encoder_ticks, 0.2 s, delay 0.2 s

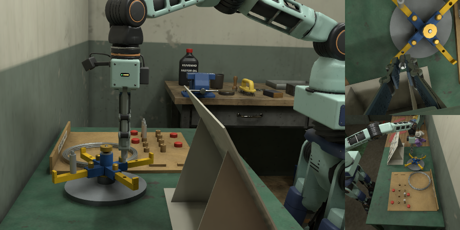R joints -3 67 49 54 -46 75 43, 640 255 999, 0 0 -100, -1 -100 0, 14. Torso joints 454. Base. Camera 640 1147 1249, -11 -97 -21, -99 11 4
2015,2810,2602,2665,1524,2899,2534,14,454,0,0,2048

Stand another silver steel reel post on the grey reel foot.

2023,2832,2607,2681,1502,2871,2545,7,453,0,0,2048
